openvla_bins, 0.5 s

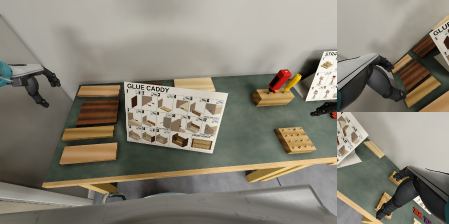R 484 52 441, 0 57 82, -9 -82 57, 96, tips 15 -12 123, 21 106 124, 4 106 125. L -388 -62 482, 0 57 82, 8 82 -57, 75, tips 15 -2 124, 21 -92 126, 4 -92 125. Base. Head -5 55. Camera 1489, 0 -57 -82

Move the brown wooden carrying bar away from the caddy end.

128 128 128 128 128 128 255 128 128 128 128 128 128 128 128 128 128 128 128 128 128 128 198 128 128 128 128 128 128 128 128 128 148 139 127 128 128
